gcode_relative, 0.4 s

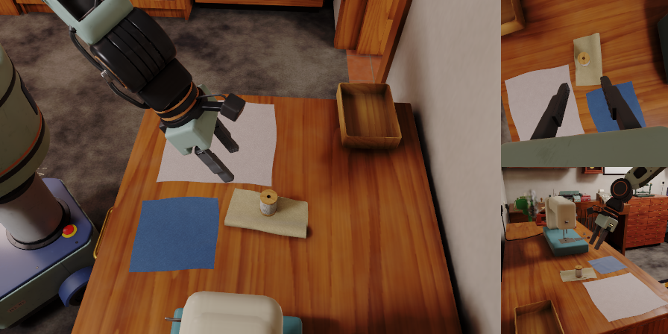R 326 -632 126, 32 -34 -88, -73 -68 0, 48. Camera 94 -956 633, 39 47 -79, 76 -65 -1

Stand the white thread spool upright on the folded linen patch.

M2
